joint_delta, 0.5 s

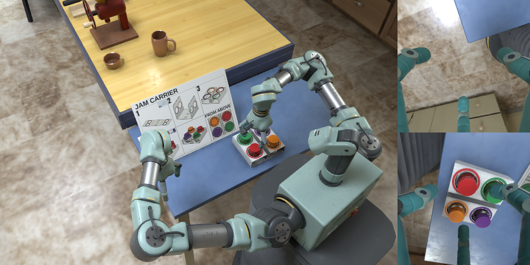R joints 101 22 -78 120 -115 122 -98, 366 -51 990, 0 0 -100, 92 -40 0, 75, tips 0 -46 146, 39 22 146, -39 22 146. L joints 138 63 -120 111 -106 117 -85, 401 361 1038, 0 0 -100, 1 -100 0, 96, tips 0 56 147, 48 -28 147, -48 -28 147. Torso joints 280. Base. Camera -185 633 2143, 49 -36 -79, -62 -78 -3

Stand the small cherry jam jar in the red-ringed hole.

R549447552469540549518529t500486500i512508500m488508500 L496501501503500496505501t500500500i500500500m500500500 T503 B500500500
